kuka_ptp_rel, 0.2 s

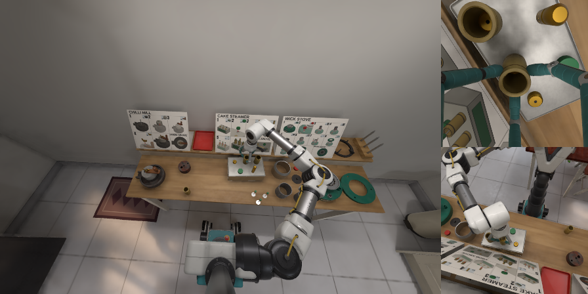R joints 86 41 -81 87 -95 95 101, 570 -159 166, 0 0 -100, -55 83 0, 34, tips 0 -23 198, 20 12 199, -20 12 199. Torso joints 366. Base. Camera 73 -4 1078, 54 3 -84, 5 -100 0

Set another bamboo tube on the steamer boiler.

PTP_REL {A1 -0.01, A2 -0.12, A3 -0.01, A4 -0.34, A5 0.16, A6 0.14, A7 -0.20}
GRIP(19.4)
SET_thumb({thumb_x 0.0, thumb_y -2.6, thumb_z 1.0})
SET_index({index_x 4.3, index_y 2.2, index_z 2.0})
SET_middle({middle_x -4.6, middle_y 1.8, middle_z 1.9})
